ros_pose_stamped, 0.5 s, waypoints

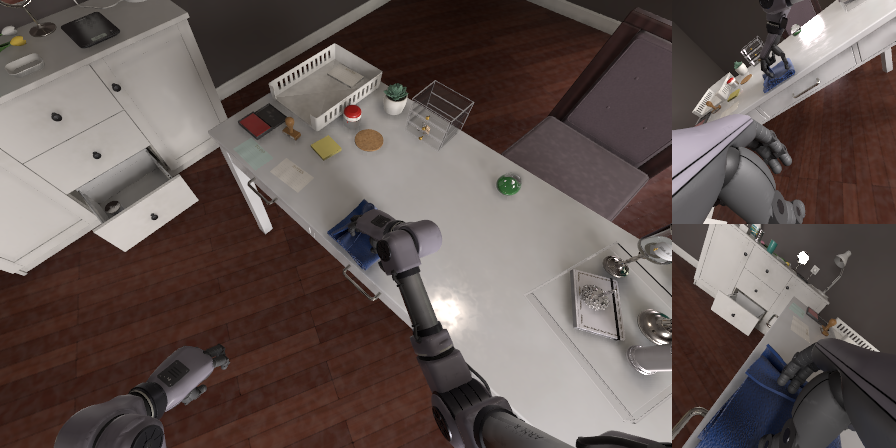R 523 -213 793, 11 5 -99, 91 39 12, 57, tips 15 9 124, 24 81 125, 5 80 125, -11 40 66, -27 37 59. L 321 217 848, 0 0 -100, -60 80 0, 40, tips 15 -19 124, 23 -74 125, 5 -74 126, -11 -40 66, -27 -38 59. Base. Head -20 62. Camera 220 -22 1544, 44 -16 -88, -34 -94 0
right_pose: {position: {x: 0.5232, y: -0.2132, z: 0.7928}, orientation: {x: 0.549, y: 0.833, z: 0.052, w: 0.034}}
right_gripper: {position: 0.0565}
right_thumb: {thumb_x: 0.0152, thumb_y: 0.0090, thumb_z: 0.1239}
right_index: {index_x: 0.0235, index_y: 0.0805, index_z: 0.1250}
right_middle: {middle_x: 0.0050, middle_y: 0.0805, middle_z: 0.1250}
right_ring: {ring_x: -0.0113, ring_y: 0.0396, ring_z: 0.0656}
right_little: {little_x: -0.0270, little_y: 0.0373, little_z: 0.0592}
left_pose: {position: {x: 0.3212, y: 0.2165, z: 0.8475}, orientation: {x: -0.318, y: 0.948, z: 0.001, w: 0.001}}
left_gripper: {position: 0.0402}
left_thumb: {thumb_x: 0.0151, thumb_y: -0.0190, thumb_z: 0.1241}
left_index: {index_x: 0.0229, index_y: -0.0742, index_z: 0.1251}
left_middle: {middle_x: 0.0050, middle_y: -0.0742, middle_z: 0.1255}
left_ring: {ring_x: -0.0113, ring_y: -0.0403, ring_z: 0.0658}
left_little: {little_x: -0.0271, little_y: -0.0377, little_z: 0.0591}
base: {forward: 0.0000, left: 0.0000, turn_left: 0.000}
head: {pan: -0.348, tilt: 1.083}

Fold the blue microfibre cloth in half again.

right_pose: {position: {x: 0.5296, y: -0.2115, z: 0.7932}, orientation: {x: 0.550, y: 0.834, z: 0.042, w: 0.028}}
right_gripper: {position: 0.0713}
right_thumb: {thumb_x: 0.0153, thumb_y: -0.0004, thumb_z: 0.1240}
right_index: {index_x: 0.0238, index_y: 0.0882, index_z: 0.1250}
right_middle: {middle_x: 0.0050, middle_y: 0.0890, middle_z: 0.1249}
right_ring: {ring_x: -0.0116, ring_y: 0.0397, ring_z: 0.0651}
right_little: {little_x: -0.0272, little_y: 0.0372, little_z: 0.0592}
left_pose: {position: {x: 0.3212, y: 0.2164, z: 0.8474}, orientation: {x: -0.318, y: 0.948, z: 0.001, w: 0.000}}
left_gripper: {position: 0.0405}
left_thumb: {thumb_x: 0.0152, thumb_y: -0.0191, thumb_z: 0.1241}
left_index: {index_x: 0.0226, index_y: -0.0752, index_z: 0.1248}
left_middle: {middle_x: 0.0050, middle_y: -0.0749, middle_z: 0.1251}
left_ring: {ring_x: -0.0118, ring_y: -0.0398, ring_z: 0.0652}
left_little: {little_x: -0.0264, little_y: -0.0368, little_z: 0.0588}
base: {forward: 0.0001, left: 0.0000, turn_left: 0.000}
head: {pan: -0.350, tilt: 1.082}
